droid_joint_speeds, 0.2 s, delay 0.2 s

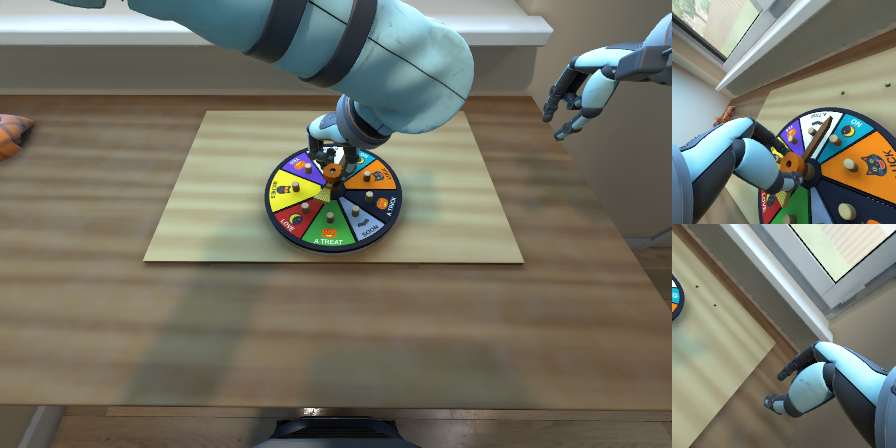R joints 137 95 -104 116 -117 73 -147, 579 -293 923, 0 1 -100, 100 0 0, 14, tips 13 21 105, 13 58 106, 5 37 62. L joints 149 24 -118 89 136 -99 165, 562 4 854, 0 0 -100, -58 -81 0, 14, tips 11 -20 105, 13 -56 105, 6 -37 60. Torso joints 83. Base. Head 0 35. Camera 269 -2 1155, 54 0 -84, 0 -100 0

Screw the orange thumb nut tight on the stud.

[0.00, 0.00, 0.00, 0.00, 0.00, 0.00, 0.00, 0.83, 0.000, 0.000, 0.000, 0.000, 0.000, 0.000, 0.000, 0.000, 0.000, 0.00, 0.00, 0.00, 0.00, 0.00, 0.00, 0.00, 1.00, -0.008, -0.010, 0.000, 0.010, 0.007, 0.000, 0.000, 0.000, 0.000, 0.000, 0.000, 0.000, 0.00, 0.00, 0.00]
